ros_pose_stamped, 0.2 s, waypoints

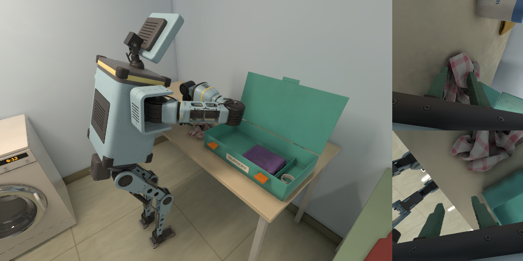R 305 -124 965, -1 0 -100, 94 -34 0, 50. L 435 17 844, 73 -26 -64, 60 -22 77, 36. Base. Camera -261 -943 1547, 50 67 -55, 79 -61 -2
right_pose: {position: {x: 0.3054, y: -0.1238, z: 0.9646}, orientation: {x: -0.820, y: -0.573, z: 0.003, w: 0.001}}
right_gripper: {position: 0.0500}
left_pose: {position: {x: 0.4353, y: 0.0175, z: 0.8445}, orientation: {x: 0.741, y: 0.519, z: 0.246, w: 0.347}}
left_gripper: {position: 0.0359}
base: {forward: 0.0000, left: 0.0000, turn_left: 0.000}

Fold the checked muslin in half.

right_pose: {position: {x: 0.3052, y: -0.1239, z: 0.9646}, orientation: {x: -0.820, y: -0.572, z: 0.003, w: 0.001}}
left_pose: {position: {x: 0.4363, y: 0.0165, z: 0.8355}, orientation: {x: 0.742, y: 0.518, z: 0.246, w: 0.347}}
